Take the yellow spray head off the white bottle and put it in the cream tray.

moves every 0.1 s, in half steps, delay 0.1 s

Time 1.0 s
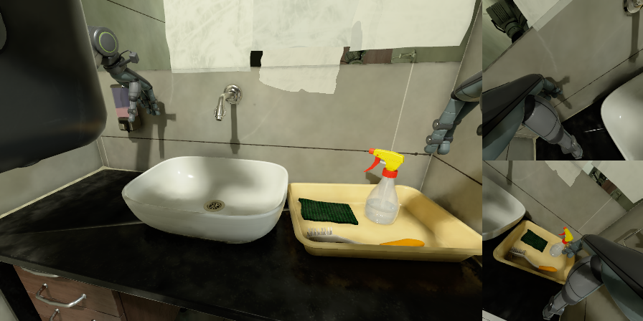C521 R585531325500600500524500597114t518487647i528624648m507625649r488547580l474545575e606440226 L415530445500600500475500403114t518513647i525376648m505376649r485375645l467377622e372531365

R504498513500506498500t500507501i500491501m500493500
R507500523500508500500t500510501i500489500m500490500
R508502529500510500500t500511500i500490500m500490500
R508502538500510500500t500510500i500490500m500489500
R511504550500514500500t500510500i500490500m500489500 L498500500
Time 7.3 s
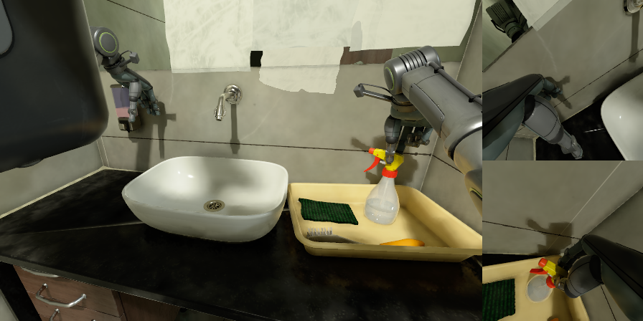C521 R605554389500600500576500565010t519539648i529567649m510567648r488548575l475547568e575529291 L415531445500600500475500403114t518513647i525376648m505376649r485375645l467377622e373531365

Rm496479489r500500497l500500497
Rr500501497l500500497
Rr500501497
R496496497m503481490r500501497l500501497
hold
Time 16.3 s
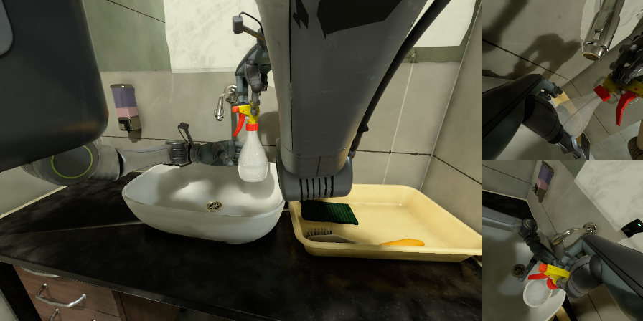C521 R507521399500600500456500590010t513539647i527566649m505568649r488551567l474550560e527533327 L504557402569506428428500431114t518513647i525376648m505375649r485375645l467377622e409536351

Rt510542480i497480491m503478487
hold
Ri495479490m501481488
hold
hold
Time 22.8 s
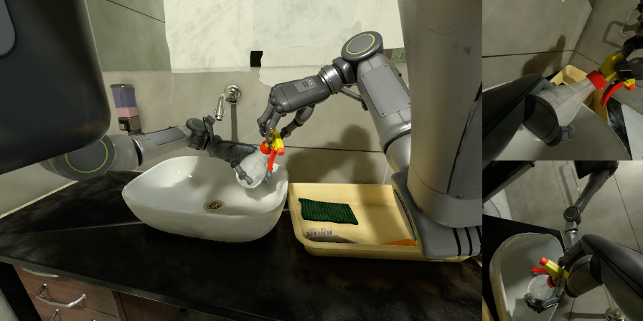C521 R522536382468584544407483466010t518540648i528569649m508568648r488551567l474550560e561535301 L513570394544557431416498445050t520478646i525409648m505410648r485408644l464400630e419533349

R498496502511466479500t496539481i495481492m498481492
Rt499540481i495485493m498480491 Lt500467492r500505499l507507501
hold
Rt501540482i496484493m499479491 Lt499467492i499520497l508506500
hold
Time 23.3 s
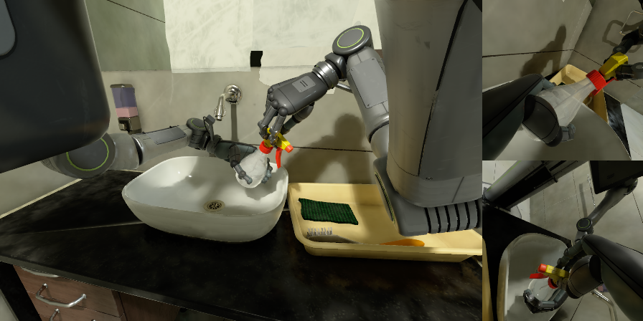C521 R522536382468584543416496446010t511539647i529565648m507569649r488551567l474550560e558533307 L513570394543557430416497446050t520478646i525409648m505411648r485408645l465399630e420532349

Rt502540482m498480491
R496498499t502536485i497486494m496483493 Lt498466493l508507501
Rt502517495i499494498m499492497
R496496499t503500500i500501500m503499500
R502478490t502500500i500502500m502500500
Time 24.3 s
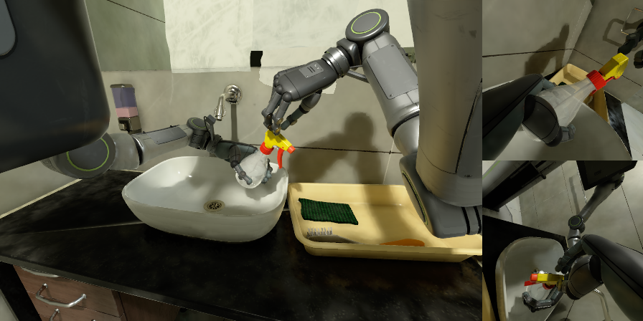C521 R525529379469585543409486462015t511537647i528567648m510571649r488551567l474550560e565530304 L513570394542558430416496446051t520479646i525409648m505411648r485409644l468398630e420532349

R498490500463606555500t505492501i500513501m498510500r500498507l500499505
R496494501465602555500t505491501i500513501m498510501r500499504l501499504 L496496497
R494496501468596552500t503491500i500512500m499511500r500497505l501499507
R494496501471588546500i500509500m499508500r500498504l501499505
R496496501473582542500r500498504l500500504
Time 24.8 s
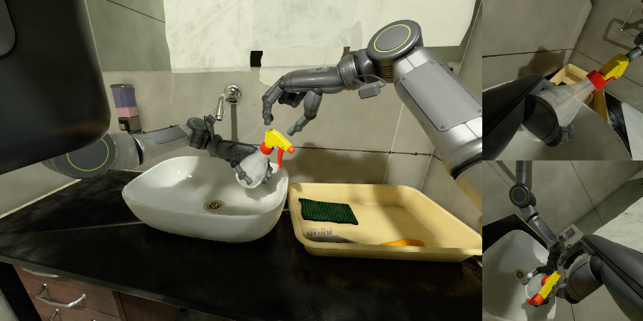C521 R525527379469585542416455531042t517525648i528585649m508585649r488549573l474547567e571536281 L513570394542558430416496446051t520479646i525409648m505411648r485409644l468398629e420532349

R496496499474578540500l500500502
R496496499476578539500r500501502 Lt496466493
R496496497476578539500
R496498497474578538500
R498498498472582540500r500500501
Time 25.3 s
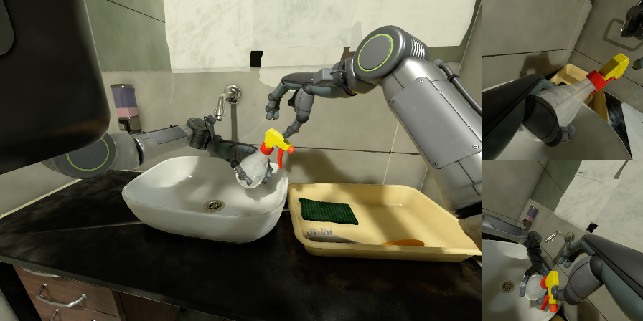C521 R525527380469585542469449580050t517522648i528589649m508590649r488548578l474546571e565543270 L513570394542558430416496446051t519479646i525409648m505411648r485409644l468398629e420532349

R498498498472584540500
R500498498469590544500
R500498498466598547500
R498504500462604551500
R493512505462604551500
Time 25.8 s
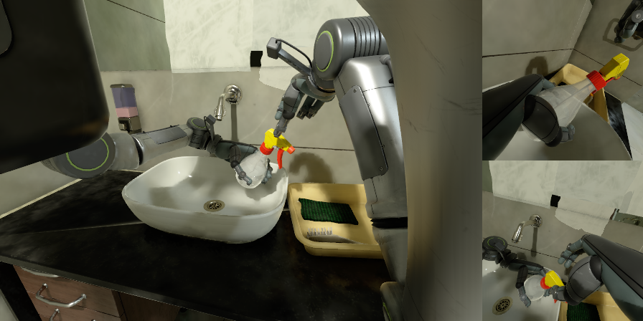C521 R525527379468584543538470587050t517522648i528589649m508590649r488547579l474546571e546553275 L513570394542558430416496446051t519479646i525409648m505411648r485409644l468398629e420532349

R484528512465592543500
R475544516473568532500
R473546516481544519500 Lt496466493m501503500l506507501
hold
R490514502
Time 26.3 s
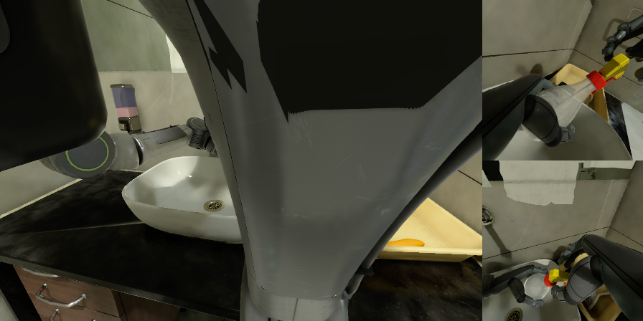C521 R522534383468584543581501558050t517522648i528589649m508590649r488547579l474546571e514557292 L513570394542558430416496446051t519479646i525410648m505411648r485409644l468397629e420532349

hold
hold
hold
hold
Lm500502499r501506498
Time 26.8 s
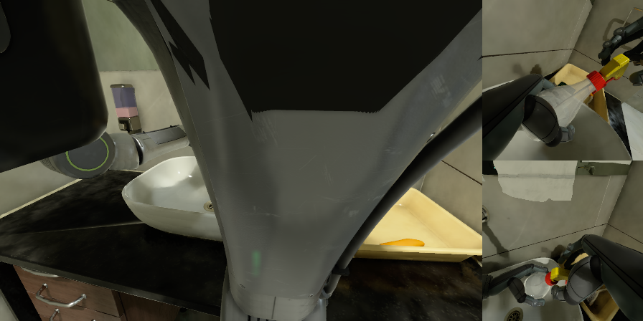C521 R522535383469585543583502556050t517522648i528589649m508590649r488547579l474546571e508557292 L513570394542558430416496446051t518479646i525410648m505411648r485409644l468397629e420532349

R498496498505490493500t501503500i500496500m500497500
R499498496515468484500t501505500i500495500m500495500
R499500494517462480500i500494500
R499500492514470486500t500504500i500494500m500495500
R499498496512474488500t500503500i500494500m500495500
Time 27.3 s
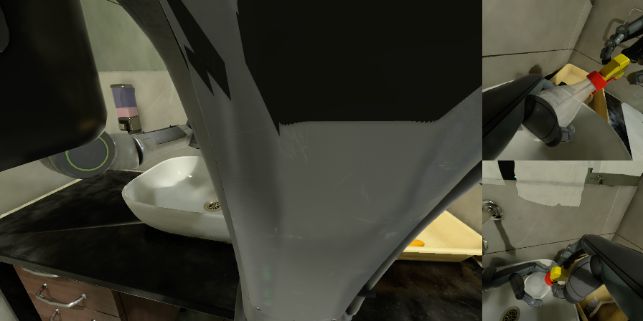C521 R522535383469585543573492568040t518526648i528584649m508585649r488547579l474546571e512558288 L513570394542558430416496446051t518479646i525410648m505411648r485409644l468397629e420532349

R498498498515462480500t500503500i500494500m500495500
R500498500523440469500t500503500i500494500m500495500
R500496500529420458500t500504500i500494500m500495500
R503496496533410455500i500494500m500495500
R503494496535408455500t500504500i500499500m500495500
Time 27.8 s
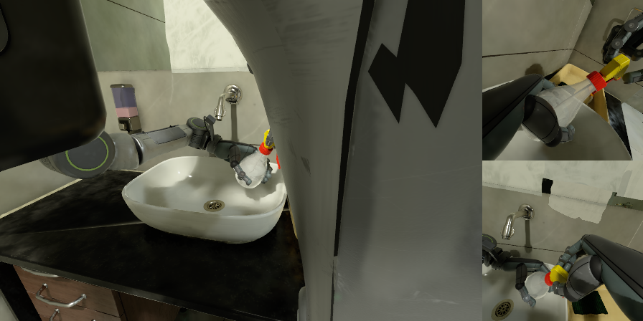C521 R522535383470585543546473585029t518530648i528575650m508578649r488547579l474546571e526559278 L513570394542558430416496446051t518479646i525410648m505411648r485409644l468397629e420532349

R501496496535412457500t500504500m500495500
R498494498532416460500t499499500m500495500 Lt499465492i498516498l504508501
R498494500530420462500m500495500
R498494500530420462500m500495500
R498494500530422462500m500495500
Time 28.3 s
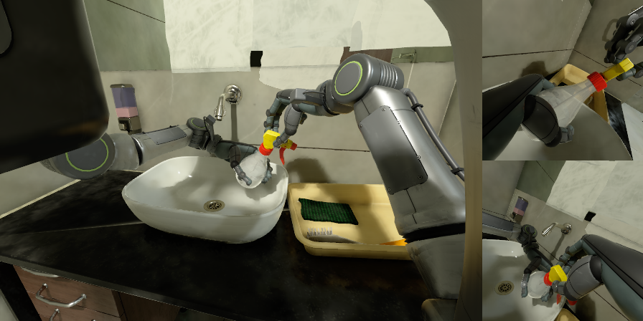C521 R522535383470585544471448581024t519531648i528576650m508569649r488547579l474546571e552551270 L513570394543558431416497446051t517479646i525410648m505411648r485409644l468397629e420532349

R496494499530420462500m500495500 Lt500466493i499518498l504509501
R496494499530418460500m500495500
R496494499531414456500t499508498i500494498m500497498
R496494499533410455500t500525493i498486496m499491495r500501497l501501497
R496494499534404451500t502539486i497479493m498486491r500500496
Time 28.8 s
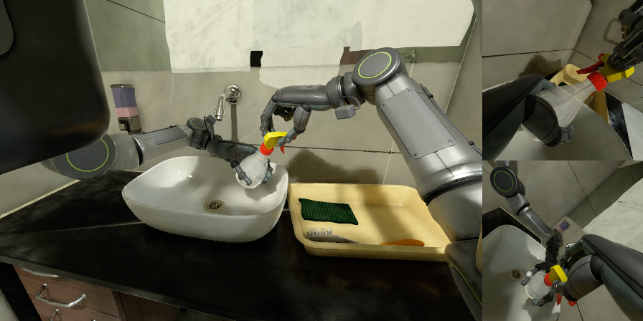C521 R522535383470584545420452536019t520532648i528575650m508562648r488547579l474546571e563543279 L513570394542558431416497446051t518479646i525409648m505411648r485409644l468399629e420532349

R496494499534400449500t503542483i497477491m498484490l501501497
R494492497535398447500i497476491m500483490r500500497l501500497
R494492497532406450500i496475490m501482490r500500497
R495494495527416458500i495478491r500500497l500500497
R496494497519440469500t504539483r500501497l500500497
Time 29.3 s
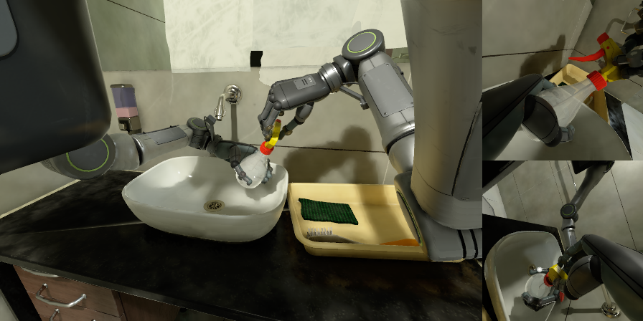C521 R521534383469584545407485465013t519536647i528572649m507562648r489548573l475547566e561535300 L513570394543558430416496446051t518479646i525409648m505411648r485409644l468399629e420532349

R496494497509466481500m499481489r500501497
Rr499501497l500501497
hold
Rr499501498
Rt503539483l500501499
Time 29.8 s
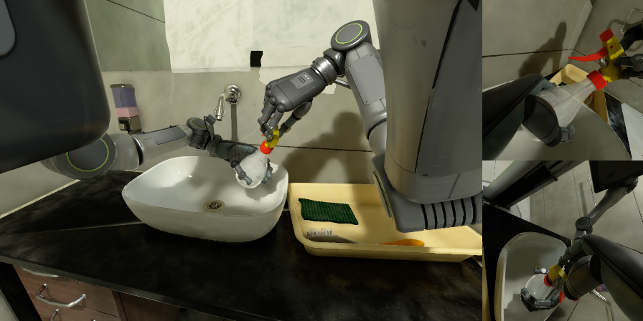C521 R521534383469584544415497447013t520536647i527572649m506562648r488548569l474548562e558532308 L513570394543558430416496446051t518479646i525409648m505411648r485409644l468399629e420532349

Rt502527491i499485495m500487493r500501499 Lt500466493l503508501
R498494498t500506499i500496499m500497499r500500501
R501486492t500499500i499500500m499500500r500499501l500499501
R509466481500500500500i499501500m498501500
R514450472495512505500t499500499
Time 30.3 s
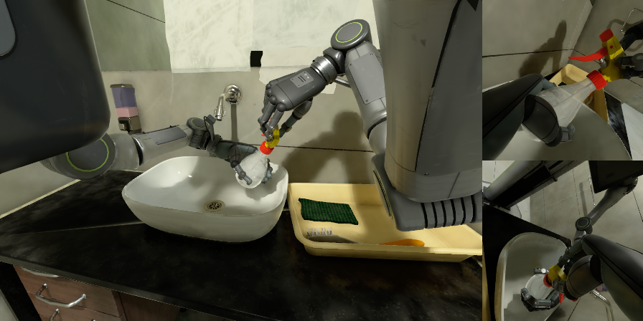C521 R522533383469584544415497447016t520534648i527573650m506563649r488548569l474549562e558532309 L513570394542558430416496446051t519479646i525409648m505411648r485409644l468400629e420532349

R514452472484544522500i500502499m500501499
R509468479472576540500t499498500i500504500m500504500
R504486488464600553500t499495500i500508500m501512500r500500502l501499503
R501494494463608559500t499492500i501510500m501518501r500501505l502497504
R499498496465604557500t499491500i501511500m501518501r500501505l501499506
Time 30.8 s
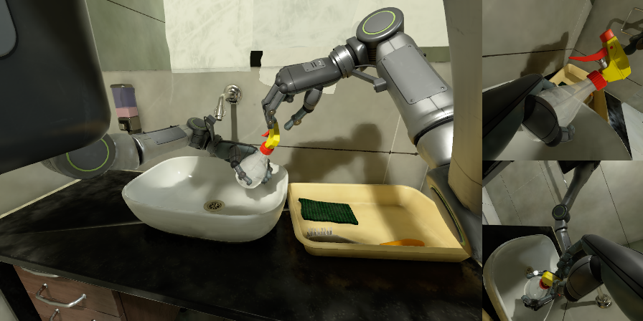C521 R524527379470585543405477481023t519532647i527578649m506568648r488548569l474548563e569531297 L513571394542558430416496446051t519479646i525409648m505411648r485409644l468400629e420532349

R497498495467598554500t499490501i501510500m501515501r500500504
R497498495470590548500t500494500l500501503
R496498497473584544500t500498500i500502500r500500502l500500502
R498500498475580543500r500500502l500500502
R496500497476578541500i500499500m500501500r500500502
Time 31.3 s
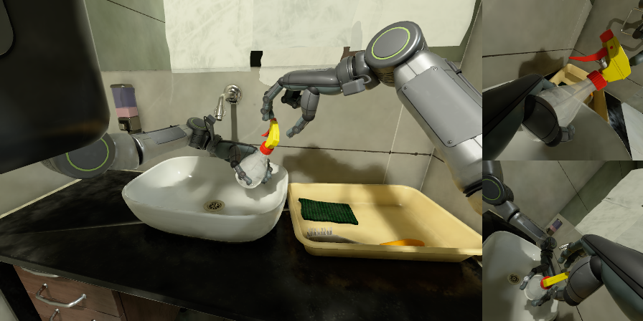C521 R524527379469585543436448556051t518521648i528590649m508589649r488548576l474547570e570538275 L513570394542558430416496446051t519479646i525409648m505411648r485409644l468400629e420532349

R496498497476576541500r500500502
R496496497476576539500r500499502
R496496499474578538500
R498498500472582540500
R498498500469588544500
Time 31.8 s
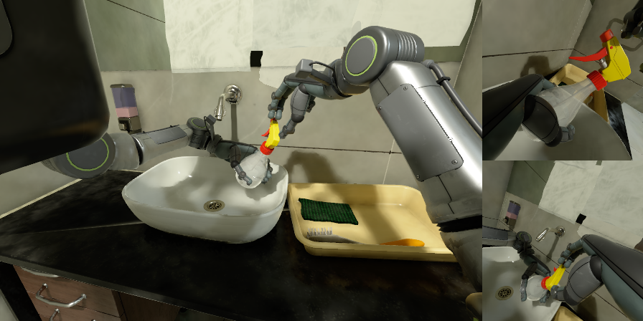C521 R524527379469584543491452587051t518521648i528590649m508590649r488547579l474547571e560547269 L513570394542558430416496446051t519479646i525409648m505411648r485409644l468400629e420532349

R498498500466596547500
R496496501464604551500
R493502505462606553500
R489514508462604553500 Lt498466493r502506498l503508501
R481532515467586543500
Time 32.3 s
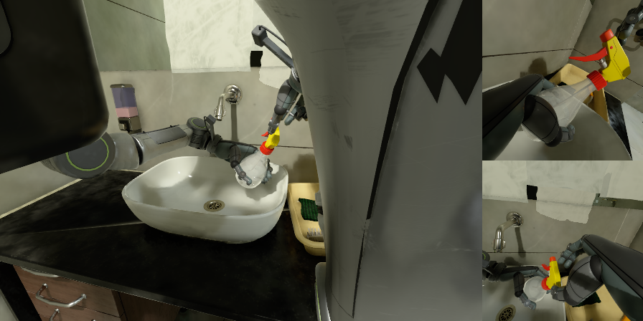C521 R524527380468584545564484575051t518521648i528590649m508590649r488547579l474547571e532556283 L513570394542558430416496446051t519479646i525409648m505411648r485409644l468400629e420532349

R477546521475562531500
R479540517483536516500
R486524510
hold
hold
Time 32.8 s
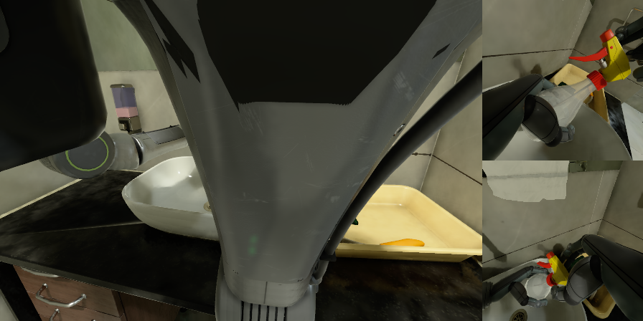C521 R521534383469584544587507549051t518521648i528590649m508590649r488547579l474547571e507556295 L513570394542558430416496446051t519479646i525409648m505411648r486409644l468400629e420532349

hold
hold
hold
Rt500502500i500497500m500497500
Rt500504500i500495500m500495500
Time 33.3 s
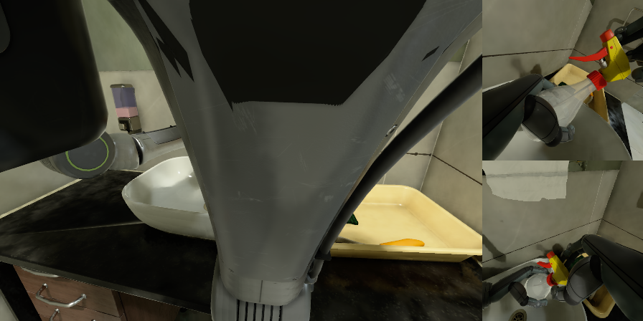C521 R521534383469584544587507549050t518521648i528590649m508590649r488547579l474547571e506556296 L513570394542558430416496446051t519479646i525409648m505411648r486409644l468400629e420532349

Rt500504500i500495500m500495500
Rt500504500i500495500m500495500
Rt500503500i500495500m500495500
Rt500503500i500499500m500495500
Rt500503500i500501500m500495500
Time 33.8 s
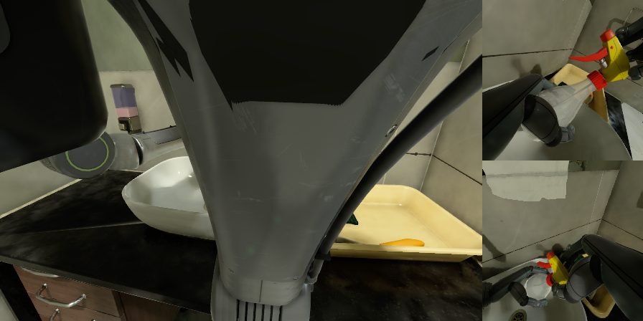C521 R521534383469584544587507549039t518526648i528583649m508583649r488547579l474547571e506556296 L513570394542558430416496446051t519479646i525409648m505411648r486409644l468400629e420532349

Rt500504500m500495500
Rm500495500
Rt499504500m500494500
Rt499504500m500494500
Rm500499500
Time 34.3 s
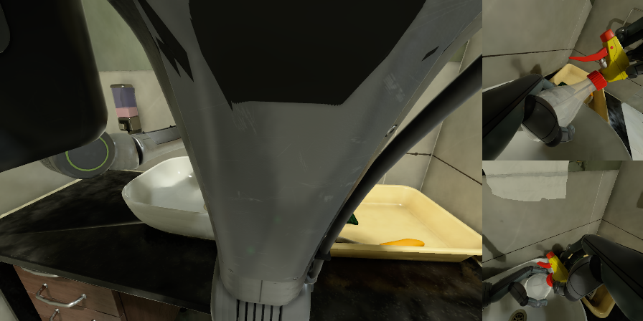C521 R521534383469584544587507549030t518532648i528584649m508574650r488547579l474547571e506556296 L513570394542558430416496446051t518479646i525409648m505411648r486409644l468400629e420532349

Rt500504500
Rt500504500m500501499
hold
Rt500503501
Rt500503500
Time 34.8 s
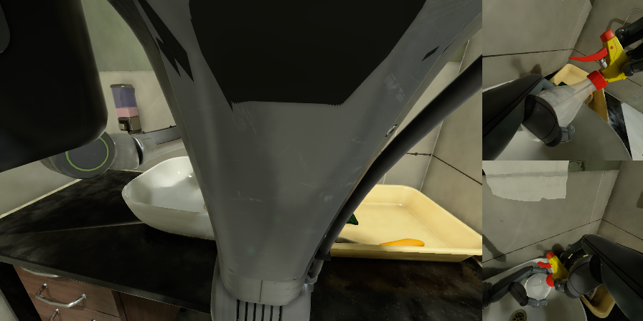C521 R521534383469584544587507549024t518537648i528584649m508575649r488547579l474547571e506556296 L513570394542558430416497446051t518479646i525409648m505411648r486409643l468400629e420532349

Rt500504500
Rt500505500
Lt499466493l502507501
Rt500504500
Rt500505500
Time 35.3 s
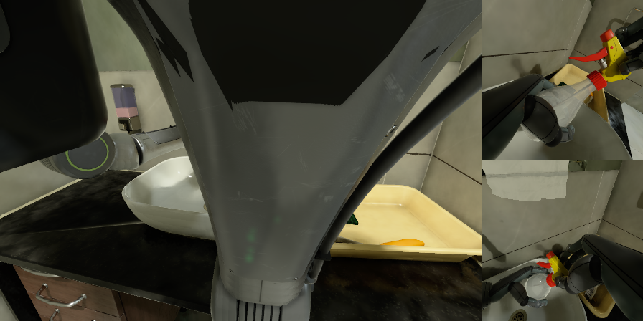C521 R521534383469584544587507549019t518543648i528584649m508575649r488547579l474547571e506556296 L513570394542558430416497446051t518479646i525409648m505411648r486409643l468400629e420532349

R498498498503492494500t500504498i500497499m500498499
R498498498510472485500t502519493i499489498m499490496r500501497l501500498
R499498496520448473500t504533484i498482495m499482492r500500496l501500497
R497498493528426462500t505540479i497478493m499480490
R497498493533410455500t504539479m499482491r500500496l501501497
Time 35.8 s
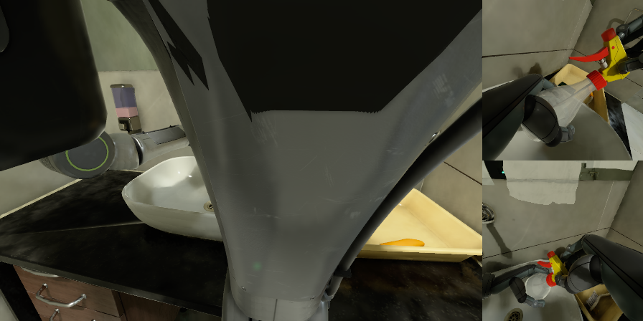C521 R521534383469585543577495564013t519546647i528582649m507572648r488548576l475547568e509557292 L513570394542558430416496446051t519479646i525409648m505411648r486409643l468400629e420532349

R497498493536402451500i498480494m499482491l501501497
R497498493538400449500r500500497
R497498493538402453500r500501497l500500497
R499498492537406455500
R499498492535410459500r500501497l500500497
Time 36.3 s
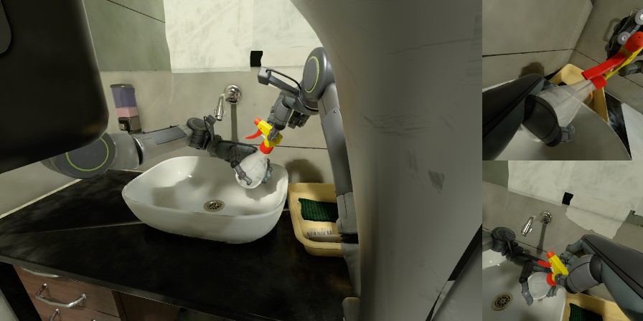C521 R521534383471585543512458590013t520546647i529581648m508572648r489548571l475548564e536557274 L513570394543557430416496446051t518479646i525409648m505411648r486409644l468400629e420532349

R501498494532414460500
R501496496530418460500r499501497l500501498
R500496498530418460500
R500496498530418460500
R500496498531416458500t502539479r500502499l500501499
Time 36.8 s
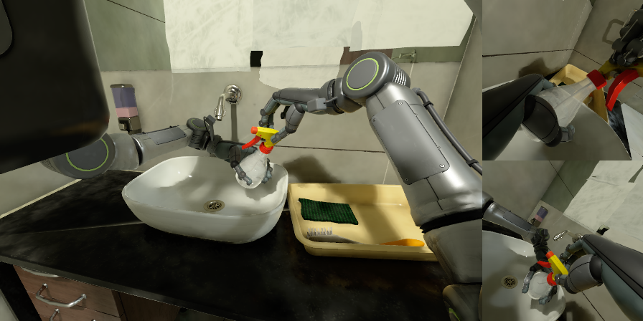C521 R521535382470585544447447566013t520546647i529581648m508572648r488549567l474549561e557548271 L513570394543557430416497446051t518479646i525409648m505411648r486409644l468400629e420532349

R501496496531414456500
R498496498531408454500
R498496498534404451500
R498494498534400449500
R498494498534398449500
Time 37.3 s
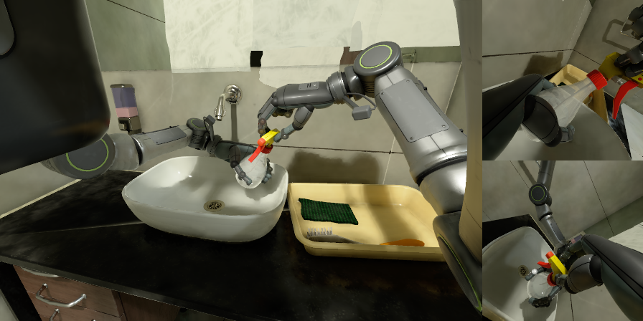C521 R522535382470584545407463506012t520546647i529581648m508572648r488551567l474550560e564540286 L513570394543557430416497446051t518479646i525409648m505411648r486409643l468400629e420532349

R500494498530406452500
R498494498527418458500
R498494498517444470500
R497494495509468483500
Lt501466494i499517498r501505498
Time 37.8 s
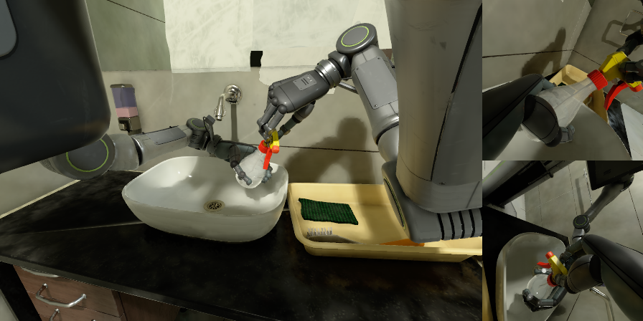C521 R522535382469584545414495449012t520546647i529581649m508572648r488551567l474550560e560533305 L513570394543557430416498446051t518479646i525410648m505411648r486409643l468400629e420533349

hold
R496494497498498498500
hold
hold
Rt500524489i499489497m498489495
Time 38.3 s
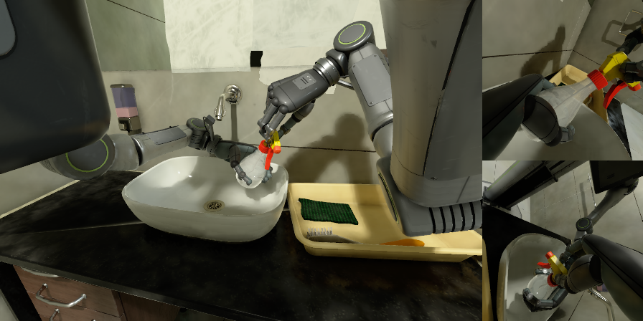C521 R522535382469584544415497447012t520546647i529581649m509572648r488551567l474550560e559533307 L513570394543557430416498446051t518480647i525410648m505411648r486408643l468400629e420533349

R499490494t500504499i500498500m500498500
R507470481t500499500i500501500m500501500
R514450472497506504500m501501500
R516448472487536518500t499501499i500501500m500501500
R509462479474572537500t499501499i500502500m500502500
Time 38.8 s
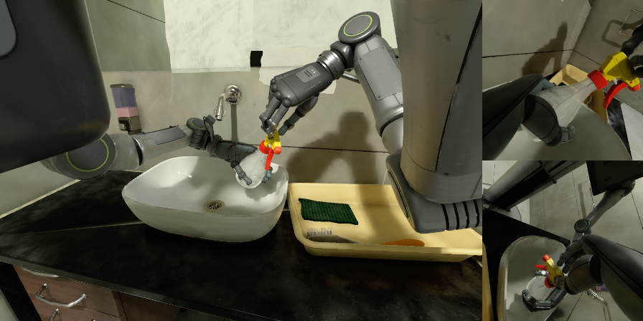C521 R524530380469584544414496448016t520543648i529582649m508573648r488551567l474550560e562531306 L513570394543558430416497446051t519479647i525409648m505411648r486408643l468400629e420532349

R504482488464598551500t499493500i500505500m500505500r500499502l500498504
R499492496461608559500t499486500i500509500m500509500r500497508
R498496500463606557500t499484501i500511501m499511501r500499506l501498507
R496496499467598554500t499485501i500512501m499511501r500499503l501499504
R496496499470590548500t499490500m499508500r500500502
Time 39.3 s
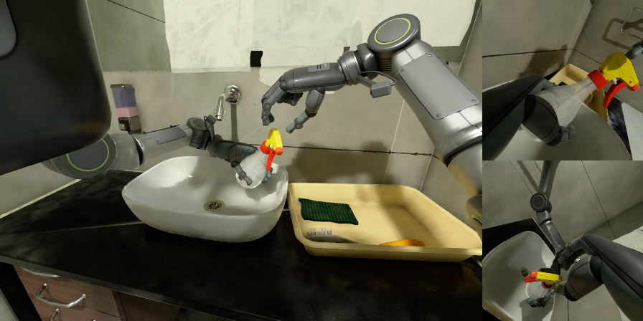C521 R525527378470585543408462511037t518532648i529591649m508582649r488549573l474547565e572534286 L513570394542558430416496446051t519479647i525409648m505411648r486408643l468400629e420532349

R496498499473584544500t500494500i500503500m500504500r500500502l500500502
R496498499475580543500r500501504
R496498499476576541500i500498499r500500502l500500502
R496496497476576539500i500497500r500500502l501500502
R496496497476576539500
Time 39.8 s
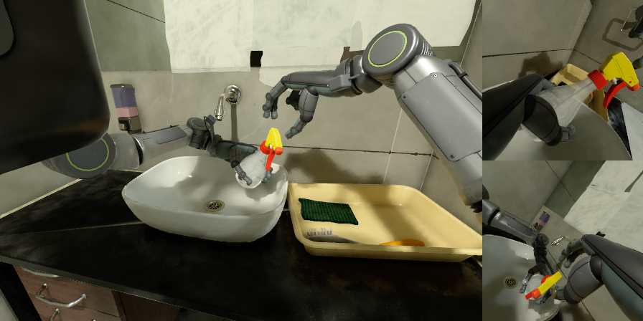C521 R525527378469585543453447571054t518522648i529597649m508590649r488549577l474547569e569541270 L513570394542558430416496446051t519479647i525409648m505411648r486408643l468400629e420532349

R496498497476578539500i500497500r500499502
R498498500474582540500l500500501
R498498498471586542500i500497500
R498498498467592545500i500497500
R498498498464600551500i500497500
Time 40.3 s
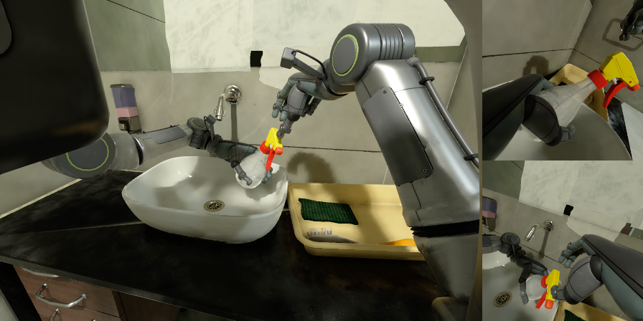C521 R525527378469584544508456590052t518522648i529593649m508590649r488548579l474547571e554550270 L513570394542558430416496446051t519479647i525409648m505411648r486408643l468400629e420532349

R498504502462606553500i500497500
R493512505462606553500
R484528512465592545500
R475544518472570534500
R475546520481544519500
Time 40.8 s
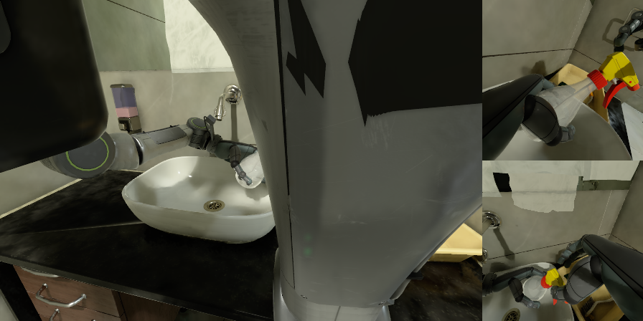C521 R525528379468583545576494565050t518522648i529589649m508590649r488548579l474547571e522556290 L513570394542558430416496446051t519479647i525409648m505411648r486408643l468400629e420532349

R482532513489522508500
hold
hold
hold
hold
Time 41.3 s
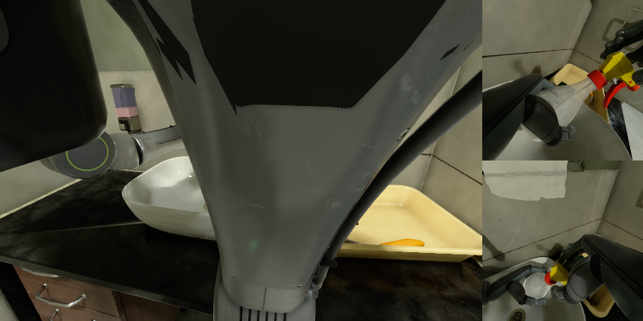C521 R522535382469584544587507549050t518522648i529589649m508590649r488548579l474547571e507556294 L513570394542558430416496446051t519479647i525409648m505411648r486408643l468400629e420532349

hold
hold
Rt500504500i500496500m500497500 Lt499466493
Rt500505500i500495500m500495500
Rt500505500i500494500m500495500
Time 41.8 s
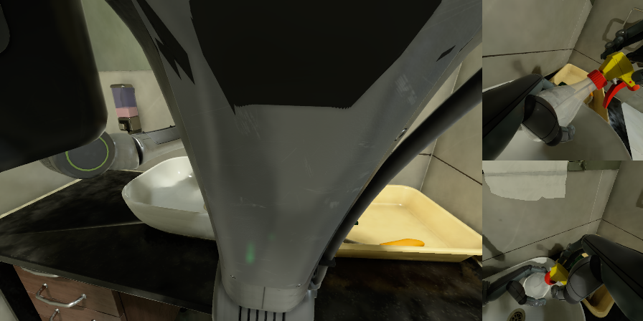C521 R522535382469584544587507549049t518522648i529588649m508589649r488548579l474547571e506556294 L513570394542558430416496446051t519479647i525409648m505411648r486408643l468400629e420532349

Rt500505500i500494500m500495500
Rt500505500i500494500m500495500
Rt500505500i500494500m500495500
Rt500505500i500494500m500495500
Rt500505500i499500500m500495500
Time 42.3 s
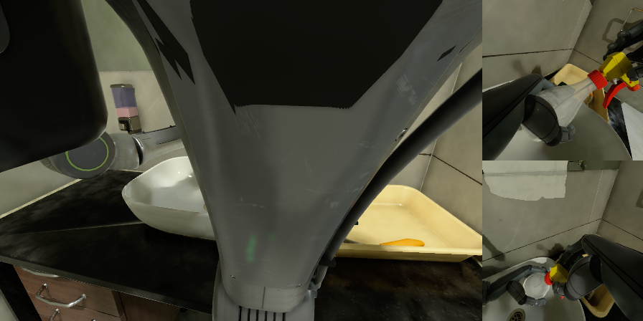C521 R522535382469584544587507549031t518531648i529579650m508580649r488548579l474547571e506556294 L513570394542558430416497446051t519479647i525409648m505411648r486408643l468400629e420532349

Rt500505500m500495500
Rt500505499m500495500
Rt499505500m500495500
Rt499505500m500495500
Rm500495500
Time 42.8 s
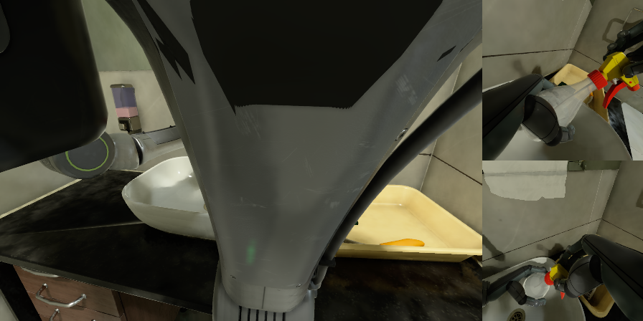C521 R522535382469584544587507549021t518538648i528580650m508573649r488548579l474547571e506556294 L513570394542558430416497446051t519479647i525409648m505411648r486408643l468400629e420532349

Rt500505500m500500499
Rt500501499i500498499m500499499
Rt502516494i499490497m499491496r500500498l501500498
Rt503530487i498483495m499483493r500500496l501500497
Rt504535484i498482494m499481491
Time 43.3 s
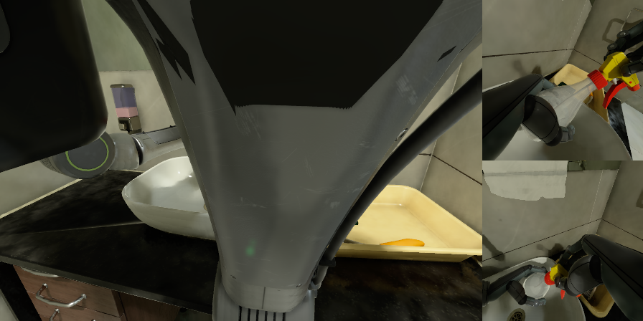C521 R522535382469584544587507549014t518542647i528578649m507570649r488548578l475547570e506556294 L513570394542558430416497446051t519479647i525409648m505411648r486408643l468400629e420532349

R498496498505488495500t503530487i498485495m499484492r500500496l501500497
R500496498513466482500t503533485i498483495m499483492r500500497l501501497
R500496498523440469500t504537482i498481494m498481490r500500497
R502496498531420458500t504539481m498480490r500500497l500500497
R502496498536406451500i498481493r500501497l500500497
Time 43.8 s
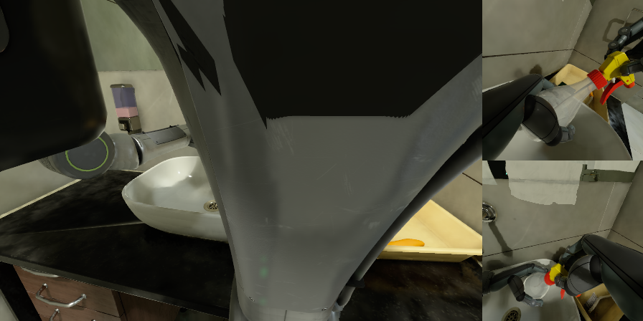C521 R522535382469585543579497562012t519543647i528577649m508569649r489548573l475548566e511558290 L513570394543558430416497446051t519479647i525409648m505411648r486408643l468400629e420532349

R500494498538398449500m500481490r500501497
R500494498538400451500t504539480r499501497l500501498
R501494496537404455500
R499496496535410457500r499501498l500501498
R498494498533414458500
